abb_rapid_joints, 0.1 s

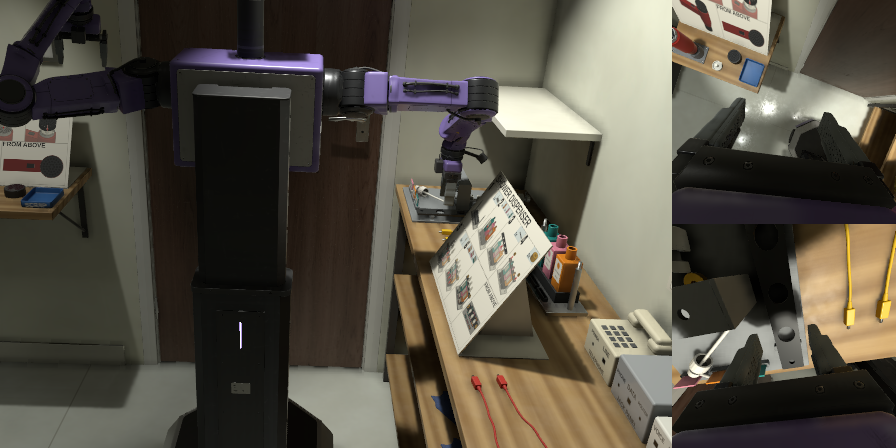R joints 62 98 90 100 -71 -72 -68, 354 -555 74, 0 0 -100, -100 0 0, 60. L joints 105 124 127 138 -21 -136 -103, 258 449 450, 41 14 -90, 19 -98 -7, 94. Torso joints 824. Base. Camera -1540 -154 828, 91 -4 -41, -2 -100 5
T_ROB_R: MoveAbsJ [61.5,97.9,89.5,100.1,-71.4,-71.9,-67.5], vmax, fine, tool0;
T_ROB_R: g_MoveTo 59.6;
T_ROB_L: MoveAbsJ [104.8,124.0,126.9,138.0,-21.2,-136.3,-103.2], vmax, fine, tool0;
T_ROB_L: g_MoveTo 94.0;
Set_torso [824.5];
Set_base [0.0,0.0,0.0];

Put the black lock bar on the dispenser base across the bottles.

T_ROB_R: MoveAbsJ [61.5,98.1,89.4,100.2,-71.8,-71.4,-67.6], vmax, fine, tool0;
